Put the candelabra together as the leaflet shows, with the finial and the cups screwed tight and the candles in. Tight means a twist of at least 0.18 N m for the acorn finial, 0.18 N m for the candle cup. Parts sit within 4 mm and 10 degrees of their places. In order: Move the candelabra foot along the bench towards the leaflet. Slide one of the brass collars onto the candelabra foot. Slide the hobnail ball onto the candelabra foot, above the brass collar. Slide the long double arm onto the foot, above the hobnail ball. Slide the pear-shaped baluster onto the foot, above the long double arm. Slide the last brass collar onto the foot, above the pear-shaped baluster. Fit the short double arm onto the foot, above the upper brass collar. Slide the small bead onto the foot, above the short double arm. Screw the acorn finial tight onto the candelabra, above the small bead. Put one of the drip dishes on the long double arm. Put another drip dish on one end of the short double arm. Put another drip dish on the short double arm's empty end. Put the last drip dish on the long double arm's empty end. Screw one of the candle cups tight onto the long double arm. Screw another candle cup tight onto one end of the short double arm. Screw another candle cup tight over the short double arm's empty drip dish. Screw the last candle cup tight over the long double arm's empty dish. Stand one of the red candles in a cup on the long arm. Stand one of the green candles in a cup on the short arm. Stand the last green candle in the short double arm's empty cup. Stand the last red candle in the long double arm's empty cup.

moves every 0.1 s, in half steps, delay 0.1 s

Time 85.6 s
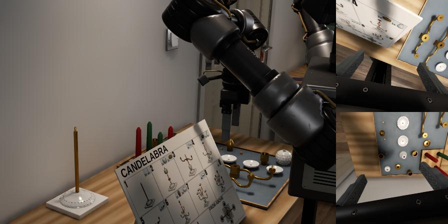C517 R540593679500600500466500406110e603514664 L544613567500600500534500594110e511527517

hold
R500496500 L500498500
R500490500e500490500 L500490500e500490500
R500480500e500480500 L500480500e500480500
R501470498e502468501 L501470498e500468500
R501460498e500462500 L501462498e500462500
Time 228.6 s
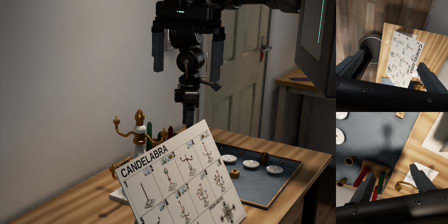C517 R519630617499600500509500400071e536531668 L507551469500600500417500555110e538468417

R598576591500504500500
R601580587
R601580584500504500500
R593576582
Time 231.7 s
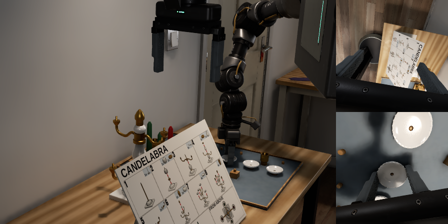C517 R557671652500600500505500400055e572550687 L507551469500600500417500555110e538468417

R500450500
R502460499
R502480499
hold
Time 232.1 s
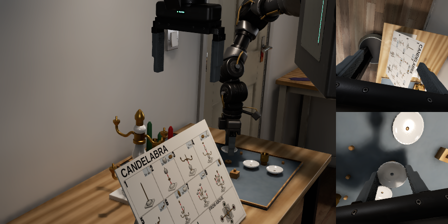C517 R557662652500600500505500400055e576545689 L507551469500600500417500555110e538468417

R500500500
hold
R499496498
R491482494
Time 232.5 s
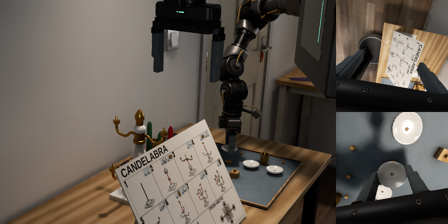C517 R557662652500600500505500400055e576544690 L507551469500600500417501555110e538468417

R478464486
R458440473
R437422463
R423410453
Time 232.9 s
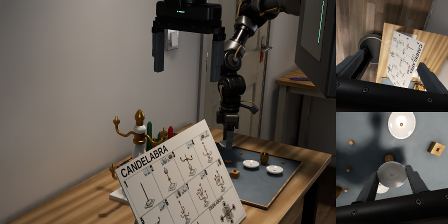C517 R553655650499600500505500400055e574542690 L507551469500600500417500555110e538468417

R414404447e424462476
R413404440e414460468
R409406435e406454459
R413410433
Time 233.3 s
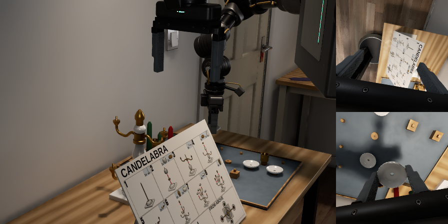C517 R537637640499600500505500400055e561535686 L507551469500600499417501555110e538468417

R410408433
R410414430
R405420426e410432430
R404428424e414432418
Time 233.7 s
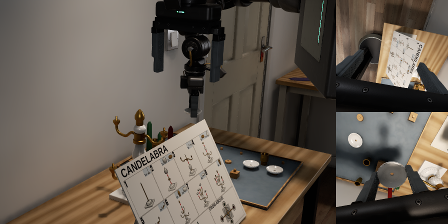C517 R519619626500600500505500400055e544525675 L507551469500600499417500555110e538468417

R399430420e421434413
R401438417e428442406
R398442412e433446398
R402456409e437462391
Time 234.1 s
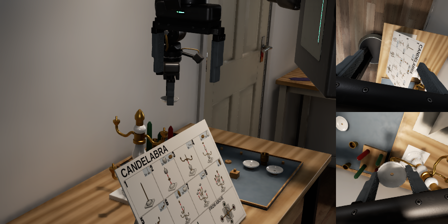C517 R499605611500600500504500400055e528512658 L507551469500600499417501555110e538468417

R404468405e443480389
R406486402e447496379
R405504397e450510367
R414532399
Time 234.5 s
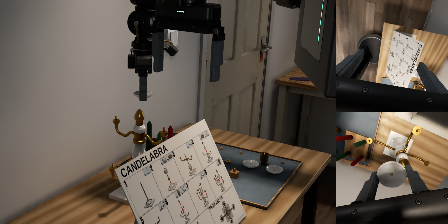C517 R480598592500600500505500400055e516507636 L507551469500600499417500555110e538468417

R421560403
R438590417
R451610434
R472616458
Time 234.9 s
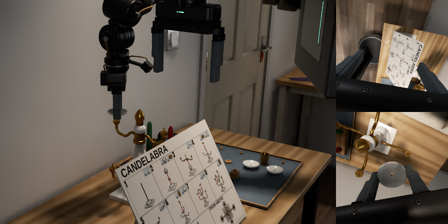C517 R464608572501600500505500400055e509517608 L507551469500600500417500555110e538468417

R487608477
R496582493
R500552500
R499526503
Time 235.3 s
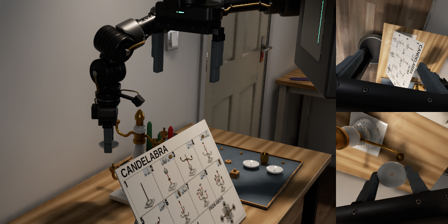C517 R460629566500600500505500400055e510534593 L507551469500600500417500555110e538468417

hold
hold
hold
hold
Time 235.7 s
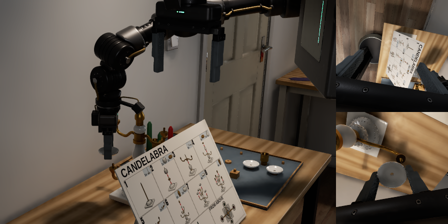C517 R460632566500600500505500400055e510536591 L507551469500600500417500555110e538468417

hold
R501500502
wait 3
R511504483
R520508468
R523516466
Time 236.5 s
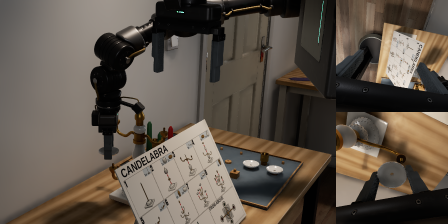C517 R460632565500600500504500400055e510536591 L507551469500600500417500555110e538468417

R514520478
R508522490
R502522499
R499522503
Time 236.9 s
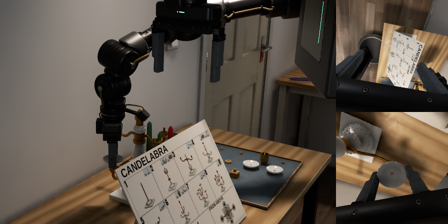C517 R464636560500600500505500400055e511539589 L507551469500600500417500555110e538468417

R500520500
R500510500
R500504500
hold
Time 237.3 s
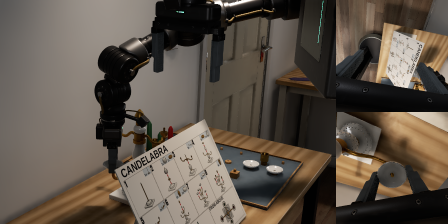C517 R464639560500600500505500400055e512542587 L507551469500600500417500555110e538468417

hold
hold
R500500500500500500516
hold
hold
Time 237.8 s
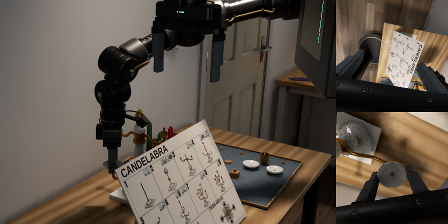C517 R463640560500600500505500400055e512542587 L507551469500600500417500555110e538468417

hold
hold
hold
R494490499
R482476498
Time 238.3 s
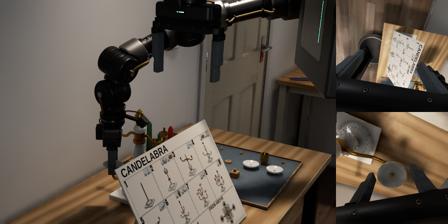C517 R463640560500600500505500400071e512542587 L507551469500600500417500555110e538468417

R468456499
R458440502e506478451
R456420510500498500500
R458400520
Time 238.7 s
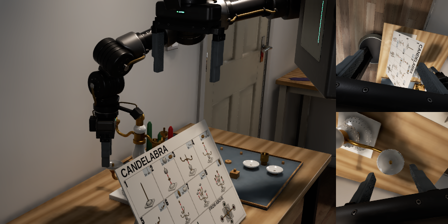C517 R458632560500600500505500400071e512539581 L507551469500600500417500555110e538468417

R474394537500498500500e482422534
R502402549e475404593
R526414562500496500500e479402634
R550430565e493416646
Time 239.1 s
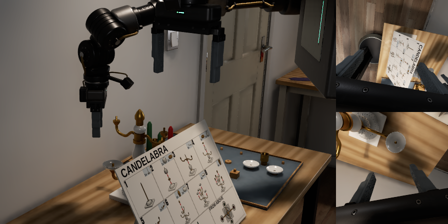C517 R453613566500600500506500400071e510525586 L507551469500600500417500555110e538468417

R569446567499496498500e505436645
R592464571499496498500e517456649
R606476573e529468649
R624498574499496498500e537488639
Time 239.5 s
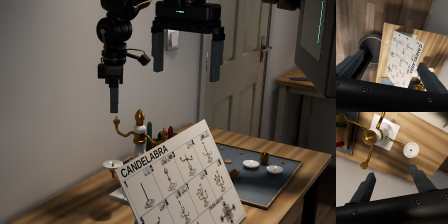C517 R465601579499600500509500400071e510511616 L507551469500600500417500555110e538468417

R628510574499496498500e542500625
R631522567501494497500e544508610
R630528563e546516602
R632534559501496497500e546520587
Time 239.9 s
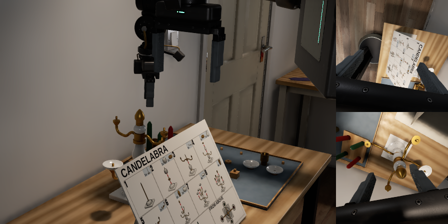C517 R489602594499600500512500401071e518509642 L507551469500600500417500555110e538468417

R633540556499496498500
R632546554499494498500
R628548552499494498500
R626554549
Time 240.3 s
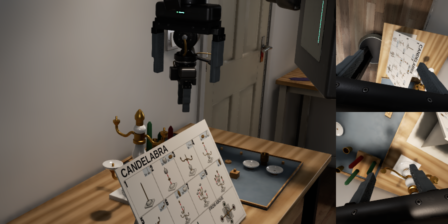C517 R515609605499600500515500401071e528515659 L507551469500600500417500555110e538468417

R623556548502496499500
R622560546502494499500e547560546
R620560543e551562545
R623564541499496498500e565570548
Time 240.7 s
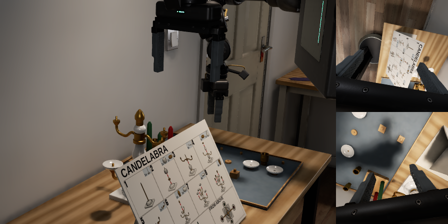C517 R540620615499600500519500402071e537526669 L507551469500600500417500555110e538468417

R621564537500496500500e561564541
R620568536500496500500e578564545
R620576533500496500500e611572556
R618584532499496498500e653570564
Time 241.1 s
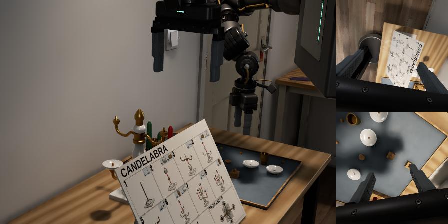C517 R564633622500600500521500402071e550539678 L507551469500600500417500555110e538468417

R615590532e672552561
R600586532500498500500e660534545
R582578530499498503500e620520526
R551564519499498503500e572518510
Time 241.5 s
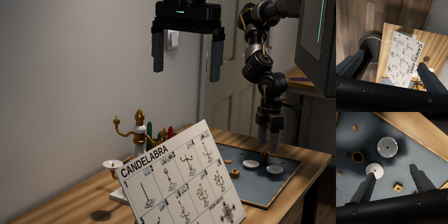C517 R587651629501600500523500403071e580551688 L507551469500600500417500555110e538468417

R523546509e532516501
R502526499
hold
hold
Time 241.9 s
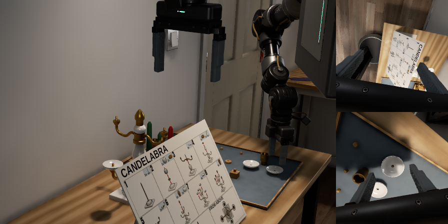C517 R594661631500600501524501403071e588555689 L507551469500600500417500555110e538468417

R500500500
hold
R499506498
R496522498
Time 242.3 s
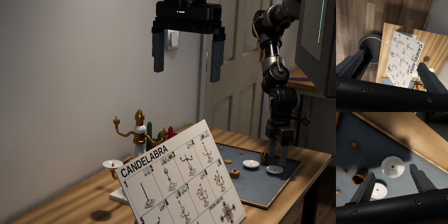C517 R594661631500600500524500403071e589555689 L507551469500600500417500555110e538468417

R494538499
R496540501
R497534499
R499528498
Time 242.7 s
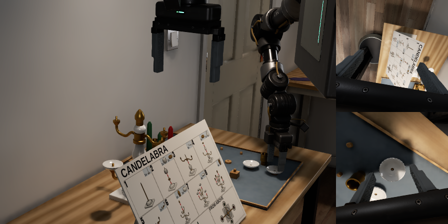C517 R593667631500600500524500403071e587559687 L507551469500600500417500555110e538468417

R500522500
R500514500
hold
hold
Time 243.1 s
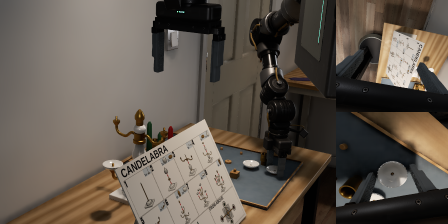C517 R593672631500600500524500403071e586562686 L507551469500600500417500555110e538468417

R500500500500500500472
hold
hold
hold
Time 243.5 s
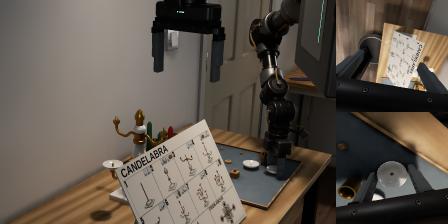C517 R593672631500600500524500403056e586562686 L507551469500600500417500555110e538468417

hold
R501486502
R501468502
R501454502
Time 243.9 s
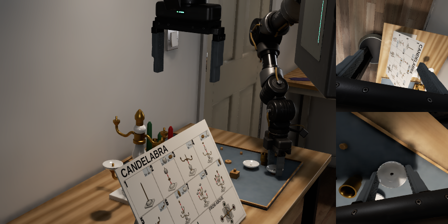C517 R593670631500600500524500403054e586562686 L507551469500600500417500555110e538468417

R500450500
R499462498
hold
hold
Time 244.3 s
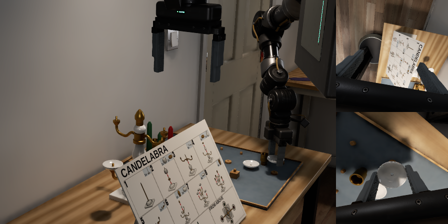C517 R593662631500600500524500403054e589556689 L507551469500600500417500555110e538468417

hold
R484486498
R463470495e467482500
R429452487e432478495
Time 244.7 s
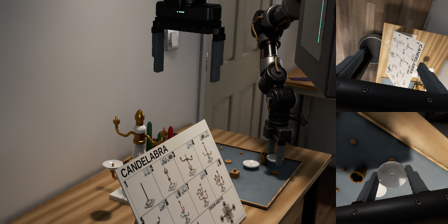C517 R591660631500600500524500403054e588555689 L507551469500600500417500555110e538468417

R404442482e402478483
R384436481e384474474
R374432483e379462465
R370434481e381454461
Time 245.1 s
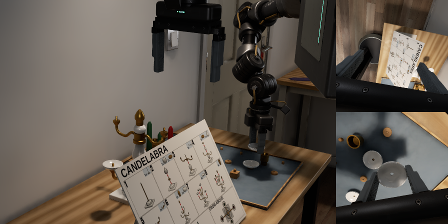C517 R572649628500600499524499403054e573550687 L507551469500600499417500555110e538468417

R369436479e390446458
R370438478e406444459
R368438475e419442460
R369438472e425442456
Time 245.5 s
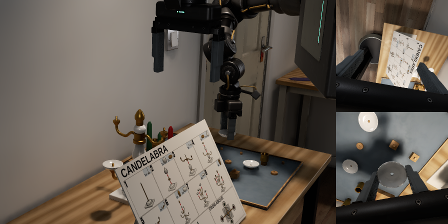C517 R546636624500600500524500403054e552540679 L507551469500600499417500555110e538468417

R366440469
R365442470
R368444470
R370448474
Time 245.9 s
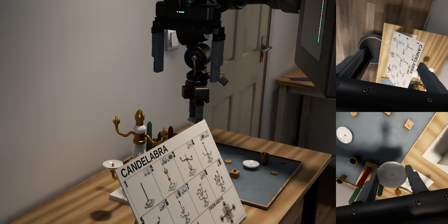C517 R520624618500600500524500403054e538529670 L507551469500600500417500555110e538468417

R368452475e443460439
R363454474
R360456470
R361462467
